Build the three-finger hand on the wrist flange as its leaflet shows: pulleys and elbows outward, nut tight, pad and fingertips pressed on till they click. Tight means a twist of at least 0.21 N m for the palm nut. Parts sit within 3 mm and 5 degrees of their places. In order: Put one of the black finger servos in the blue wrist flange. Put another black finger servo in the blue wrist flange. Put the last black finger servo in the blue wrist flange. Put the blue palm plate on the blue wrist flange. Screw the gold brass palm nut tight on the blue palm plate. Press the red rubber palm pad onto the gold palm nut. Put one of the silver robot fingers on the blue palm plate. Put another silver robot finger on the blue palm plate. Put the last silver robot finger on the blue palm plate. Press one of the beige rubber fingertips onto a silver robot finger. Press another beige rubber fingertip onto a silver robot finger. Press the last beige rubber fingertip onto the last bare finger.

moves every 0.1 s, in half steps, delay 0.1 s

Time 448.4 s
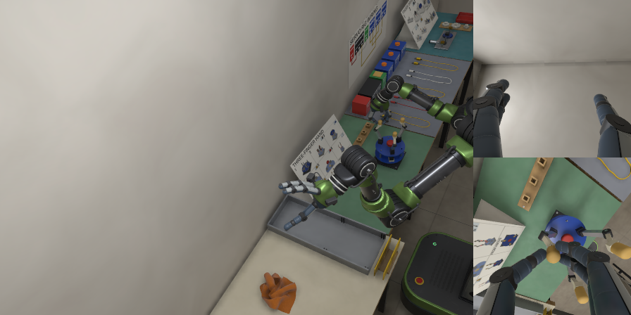C546 R603884642506600499600494503015t500483645i512514646m488516646e685848592 L483731415408488462494598483126t500575645i512426647m488426646e566800452

Rt500495501
Ri500506501
hold
Rt500499500
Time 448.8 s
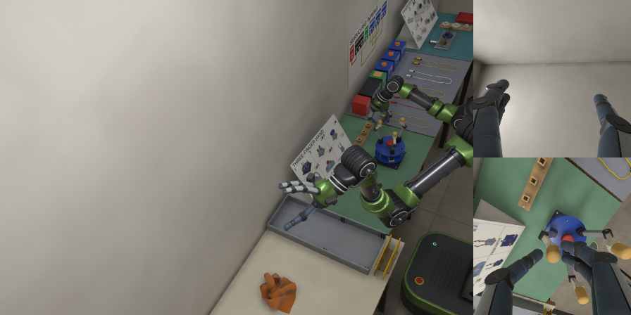C546 R603884642506600499600494503028t500477645i512522646m488522646e685848592 L483731415408488462494598483126t500575645i512426647m488426646e566800452

Rm500501501
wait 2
R511494512
R517490519
R520490519
R518494508
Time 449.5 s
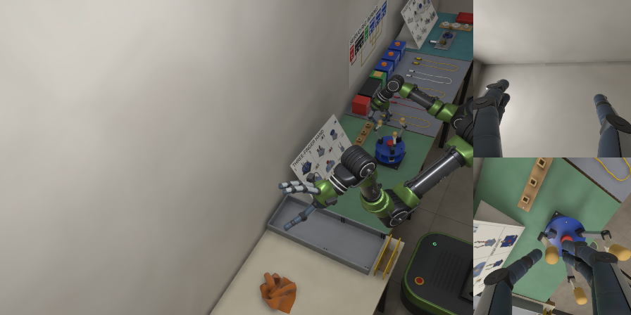C546 R604883643506600499600494503030t500476645i512523647m488523647e685848593 L483731415408488462494598483126t500575645i512426647m488426646e566800452

R518500499
R519502494
R516504494
R513504494
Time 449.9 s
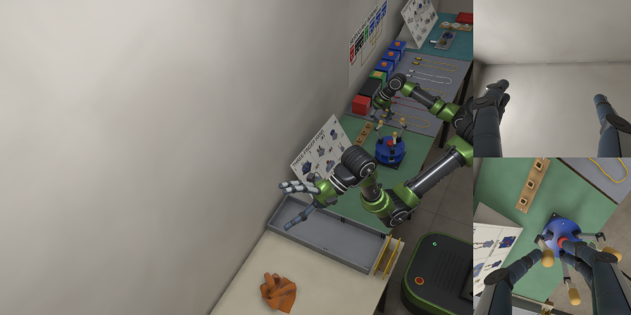C546 R607883644506600499600494503030t500476645i512523647m488523647e686849592 L483731415408487462494598483126t500575645i512426647m488426646e566800452

hold
hold
R501498501
R498496504
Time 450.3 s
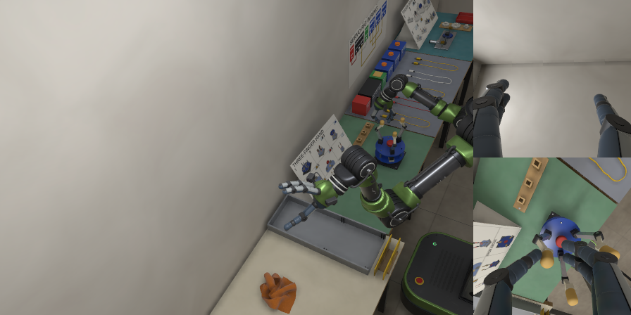C546 R608883643506600499600494503030t500476645i512523647m488523647e687849591 L483731415408488462494598483126t500575645i512426647m488426646e566800452

R496494504
R496492504
R496492504
R498494504
